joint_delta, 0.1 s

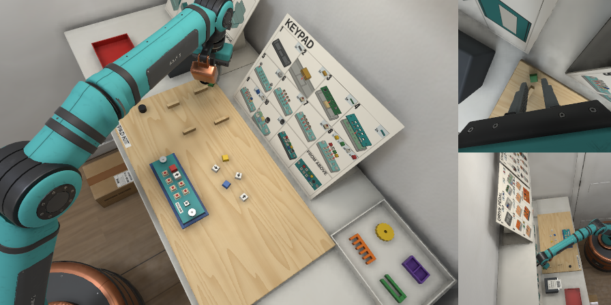R joints -25 32 59 0 88 162, 891 379 65, 0 0 -100, 68 -73 0, 28. Camera 549 -165 721, 31 37 -87, 84 -54 7

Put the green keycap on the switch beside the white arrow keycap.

R500501500500500509500
